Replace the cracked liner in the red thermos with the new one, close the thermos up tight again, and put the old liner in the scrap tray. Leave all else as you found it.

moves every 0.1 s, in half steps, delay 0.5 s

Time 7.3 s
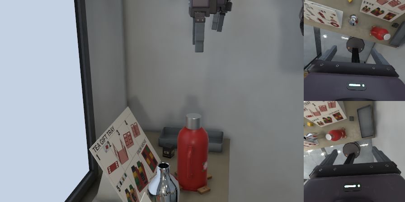C519 R570548610484598487539519590110e649485589 L527539465500600500507500600110e586474416

R483580437475496502500e484586533
R473578420474492501500e472588530
R464572404478486501500e460582524
R458560392481480502500e447578519
R456548382483478501500e434572514
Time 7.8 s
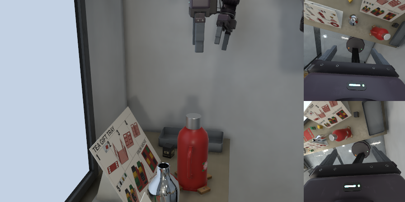C519 R573567608477592469545538581110e659502598 L527540465500600500507500600110e586474416

R457536375487474501500
R460526371492472501500e420552503
R464516371496470502500e414536494
R470506378502468504500e411522487
R478502383507468506500e410508485
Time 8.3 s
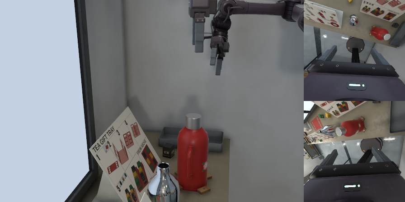C519 R563587583482583447534555576110e652524605 L527540465500600500507500600110e586474416

R486500390509470505500e414496479
R492496403513470505500e416480474
R497496416518470505500e418470469
R501494429521472508500e427466469
R503496442521474508500e434462466
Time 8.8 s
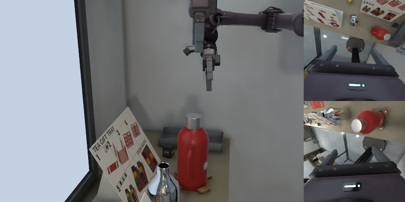C519 R552593549497581441511559580110e630536605 L527540465500600500507500600110e586474416

R504498455523476507500e440456463
R502498466524480509500e450450461
R503496477524482509500e459448461
R502496486524484509500e466448463
R501496493524486509500e470452463
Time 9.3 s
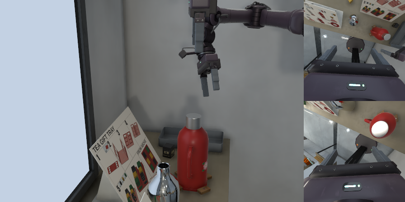C519 R550592525508589456485545588110e609530598 L527539465500600500507500600110e586474416

R500496500522490510500e477454464
R500496504521492508500
R498494505518492507500e485464472
R497496508516494506500
R499496507513496505500e490476478
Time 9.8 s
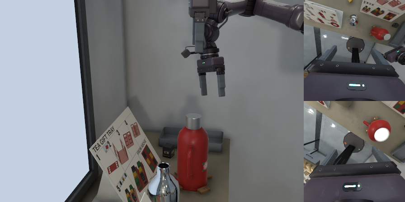C519 R550592519506597479466522591110e597517589 L527540465500600500507500600110e586474416

R501496506511496504500
R500494504506498504500e496484486
hold
hold
hold
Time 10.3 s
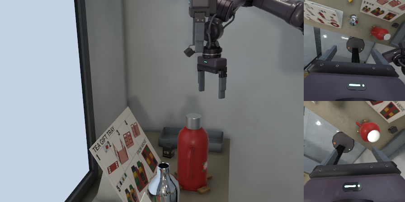C519 R548591521501600496458504591110e593506581 L527540465500600500507500600110e586474416

hold
hold
R505498496
hold
R505498496
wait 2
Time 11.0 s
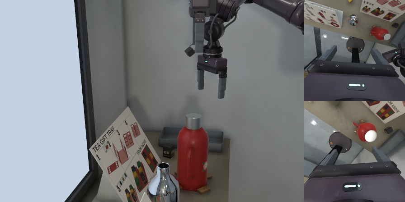C519 R548591522499600500457499590110e592503579 L527540465500600500507500600110e586474416

hold
B502500496
B508502484
R502498499502500499500 B516503469
B524504455
B530505444
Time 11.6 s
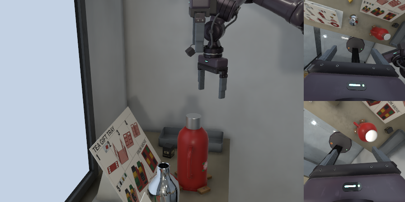C519 R548591521499600500457499590110e592503579 L527540465500600500507500600110e586474416

B535506435
B537506430
B537505430
B534505434
B531505441
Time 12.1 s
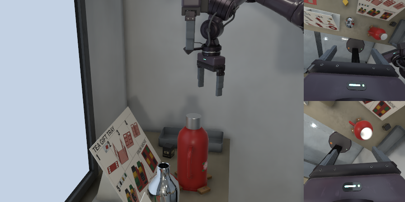C519 R547590529499600501465498594110e594503583 L522539475500600500515500599110e575474422

B526504450
B519503463
B511502478
hold
hold
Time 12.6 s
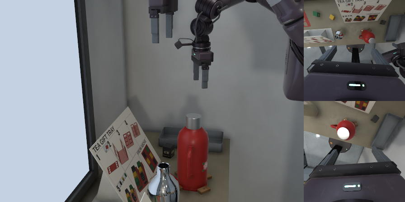C519 R544591556500600501490499599110e605503595 L505540510500600500540500592110e544474443

L505510478502502501465e493502489 B500500500
R503498497e492492494 L504528467503502503500e488500464
Re495492493 L498548452503502503500e484500440
R495502496500500500475 L496564435503504505500e475510423
R491506482e483490489 L501576420505506507500e465524410
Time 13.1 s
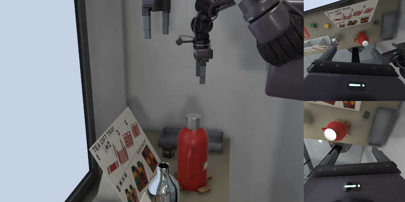C519 R546591568500600501502499600110e611503600 L502540528500600499551501586110e533474456

R489512466e471484479 L505582411505508507500e465534407
R485520449e457492477 L505584411505508507500e470540413
R482526436e445506476 L502586412505506507500e464558414
R478528433e439512473 L498586411505506507500
R478528433e440512469 L497586409505506507500
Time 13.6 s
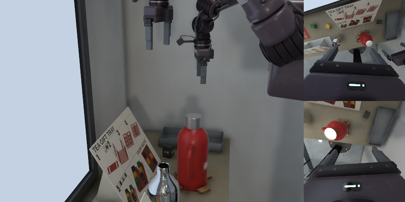C519 R546591568499600501502499600110e611501599 L502549517497600501553500585094e529474442

R479538437e440526472 L501584410505506507500e488584407
R483546442e442540476 L505584411505506507500e495600405
R487554456e451540478 L503590417505506507500e504612410
R492558472 L503592427505506507500e515620422
R497552487 L506594443502504504500e519608438
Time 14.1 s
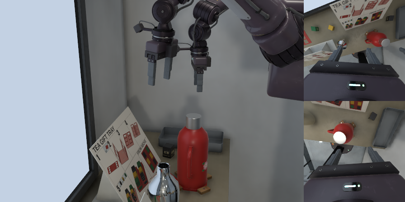C519 R541597554500600501502499600085e599500593 L502573493491599507558500581075e520487416

R503538500 L509592458499502504500e518578463
R503518505 L509590476499502504500e508550484
L509584492e498536496
L507566498
R504500501 L504544498
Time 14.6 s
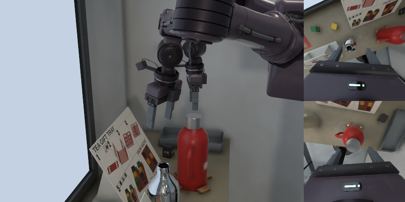C519 R536610540500600502502498600085e585509586 L502598470486598513563498578075e521516390

L501520498
L503504500
hold
hold
hold
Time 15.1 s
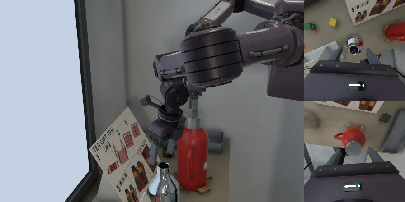C519 R536615540499600501502499600085e584512586 L503622464484598513564500576075e523530385

R503498500
R503498503 L503498503
L505496504
hold
hold
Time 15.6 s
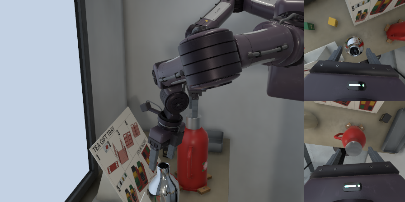C519 R536616540499600501502499600085e584512586 L503625464484598514564500577075e523530385

hold
R506510499500500500493
R508522496
R508534496
R506538499
R503534500
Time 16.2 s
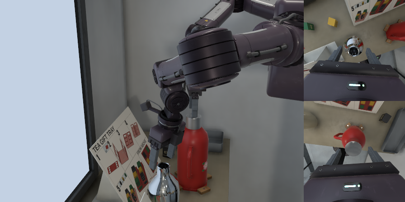C519 R536615540499600501502499600085e584512586 L503625464484598514564500577075e522530386

R503528500
hold
R504504501
hold
R504498501500500500460
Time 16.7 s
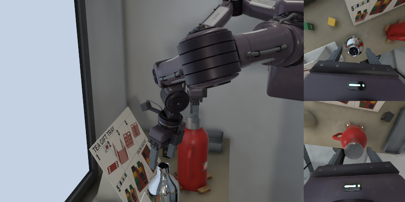C519 R537622540500600501502499600078e582516586 L503625464484598514564500577075e522530386

R503498500500500500460
R503498500500500500460 L503498500
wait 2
R503498500500500500460
R503500503500500500460
R503498503499500502490
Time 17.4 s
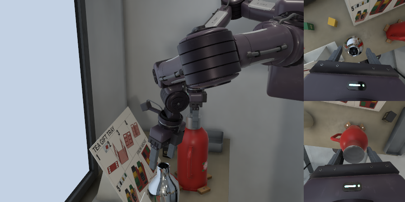C519 R537626540500600501502499600078e581519586 L503625464484598514564500577075e522530386

R503498503499492502490
R503500503500480500490
R503498503500474500500e495488491
R503494503500474500500
R503490503500478500500
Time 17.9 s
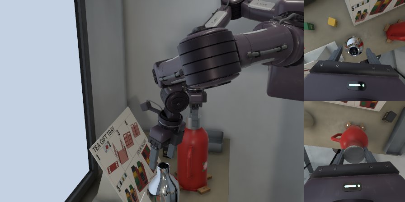C519 R537626540500600502502498600057e581519585 L503625464484598514564500577075e523530386

R504486501500486500500
R504490501
hold
hold
hold
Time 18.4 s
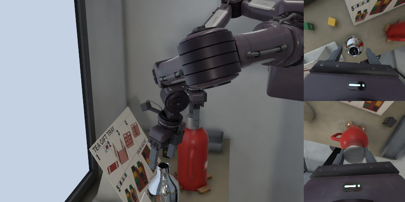C519 R537626540499600501487499599057e581517585 L503625464484598514564500577075e522530386

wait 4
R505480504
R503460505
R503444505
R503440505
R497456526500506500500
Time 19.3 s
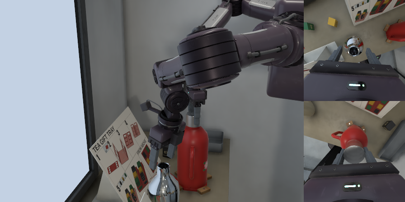C519 R537624540500600501481499598057e581515585 L503625464484598514564500577075e523530386

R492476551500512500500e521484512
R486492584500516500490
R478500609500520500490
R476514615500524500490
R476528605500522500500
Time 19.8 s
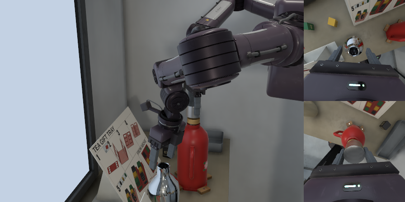C519 R537613541499600501481499598059e585510586 L503625464484598514564500577075e523530386

R481556583502516501500e492534506
R488582555502512501500e485556506
R497604529e481578505
R502618510e475584495
R500626503500502503500e470580483
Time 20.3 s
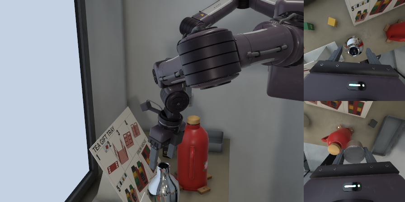C519 R531612564500600501498499600057e593509593 L503625464484598514564500577075e522530386

R495630503e472592477
R495630503e473602470
R500628500
R503622497
R504614495
